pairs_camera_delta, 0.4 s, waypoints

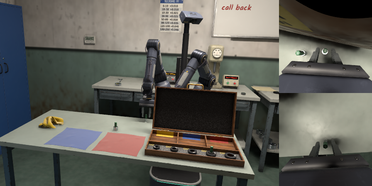R 50 170 1748, -6 99 10, -98 -7 16, 40. L 251 219 1588, -6 94 -32, -100 -4 4, 40. Base. Camera 636, 3 -97 -24

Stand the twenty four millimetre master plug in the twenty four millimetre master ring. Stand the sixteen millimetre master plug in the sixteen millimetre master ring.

R: position x=+0 y=+7 z=+1 rotation rx=-0.1 ry=+0.1 rz=+0.0 | L: position x=+0 y=+6 z=-3 rotation rx=+0.0 ry=+0.1 rz=+0.0
